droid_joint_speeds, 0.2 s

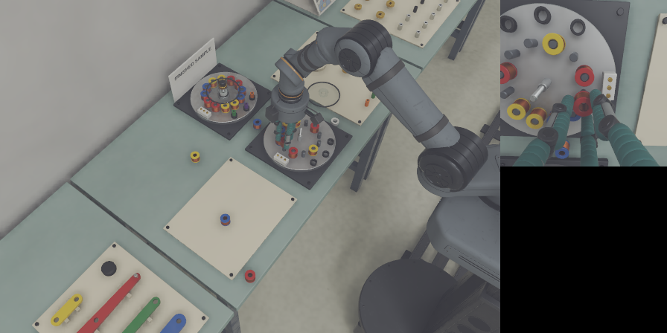R joints -38 44 54 89 -10 42 -63, 610 57 928, 2 1 -100, -71 71 -1, 26. Torso joints 868. Base. Camera 177 755 2035, 35 -42 -84, -79 -61 -2

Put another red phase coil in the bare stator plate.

[-0.01, 0.01, 0.09, -0.01, 0.03, -0.11, 0.03, 0.86, 0.000, 0.000, 0.000, 0.00]
